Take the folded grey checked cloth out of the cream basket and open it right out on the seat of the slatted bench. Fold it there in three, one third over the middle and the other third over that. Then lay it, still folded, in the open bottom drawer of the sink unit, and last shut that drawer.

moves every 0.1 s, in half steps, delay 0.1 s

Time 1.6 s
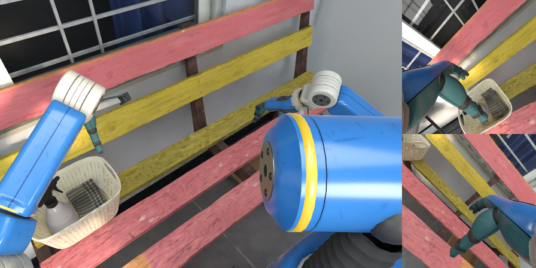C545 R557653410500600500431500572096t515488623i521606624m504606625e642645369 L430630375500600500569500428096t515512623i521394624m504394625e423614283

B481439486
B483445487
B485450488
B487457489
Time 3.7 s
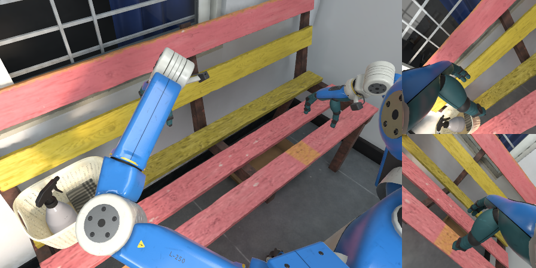C545 R600658428502600499433503574079t515500624i521593625m504595625e689641387 L470632400500600500564500423080t515501624i521407625m504405625e464616307

R432534491499490498500t500512500i500488500m500488500 L427512477t500488500i500512500m500512500
R432534491499490498500t500511500i500488500m500488500 L427514477t500489500i500512500m500512500
R434532490497490499500t500510500i500489500m500488500 L429518476t500490500i500512500m500512500
R432532491497490499500t500509500i500495500m500495500 L431520475t500491500i500511500m500512500
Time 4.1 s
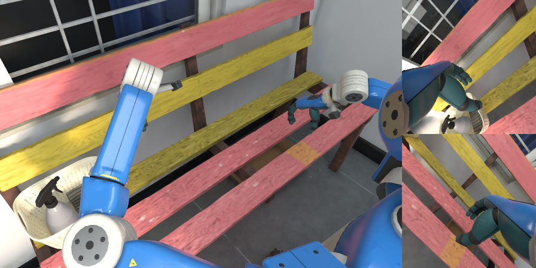C545 R586666426504600497428505569050t515514625i521578625m504580625e682635397 L455635396500600500563500422050t515487625i521422625m504420625e461619300

R432532491496490497500t500502500i500496500m500495500 L432524474t500491500i500505500m500505500
R432532491496490497500t500503500 L435528475499500498500t500496500i500504500m500505500
R432534491497490499500t500502499i500497499 L437534474t500493499i500507499m500504499e493510474
R434534490499490498500t501513497i500491498m500496498 L439536473496500497500t500497500i500502500m500503500e495510478
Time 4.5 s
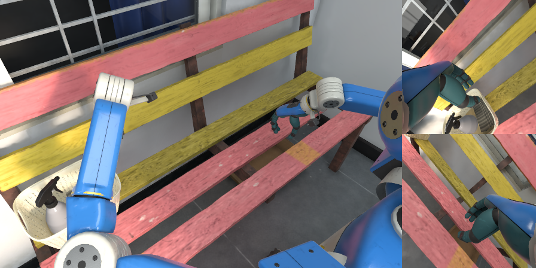C545 R572673424507600495423509564036t515520625i521571625m504572625e669640407 L441641391501600499563499422030t515477625i521431625m504431625e459622294

R439530491499490498500t500504499i500497499m500498499 L440540473496500497500t501489498i500507499m500504499e496512480
R461518494t501509498i500494499m500496499 L443542473496500497500t500501500i500498500m500499500
Rt499495501i500505501m500502501 L443544473496500497500t500501500m500499500
Rm500502501 L445540472t499504501
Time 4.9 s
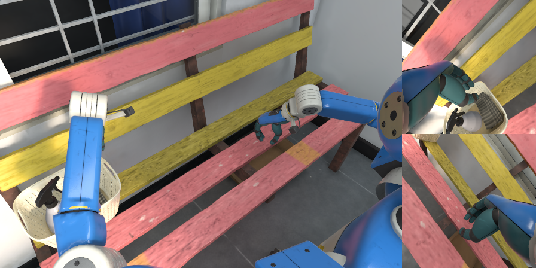C545 R560680422509599494420511559023t516528623i521565624m504568624e657648411 L428650385503600496563495422018t516469624i521437625m504435625e458624289

R502496499t499494502 L444542471496500497500
L445544472496500497500
L449542475496500497500
L468524483
